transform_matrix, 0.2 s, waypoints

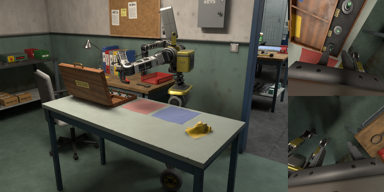R 377 -157 182, 0 0 -100, 71 -70 0, 68. L 407 235 171, 0 0 -100, -8 -100 0, 35. Base. Camera -628 2053 680, 40 -87 -30, -91 -42 -1
right matrix: 0.704 0.711 0.000 0.377 0.711 -0.704 -0.002 -0.157 -0.001 0.001 -1.000 0.182; gripper: 0.068
left matrix: 0.996 -0.084 0.001 0.407 -0.084 -0.996 -0.001 0.235 0.001 0.001 -1.000 0.171; gripper: 0.035
base: 0.000 0.000 0.000

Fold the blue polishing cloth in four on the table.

right matrix: 0.704 0.710 0.000 0.377 0.710 -0.704 0.000 -0.158 0.000 0.000 -1.000 0.182
left matrix: 0.996 -0.084 0.000 0.407 -0.084 -0.996 -0.001 0.234 0.000 0.001 -1.000 0.171
base: 0.000 0.000 0.007
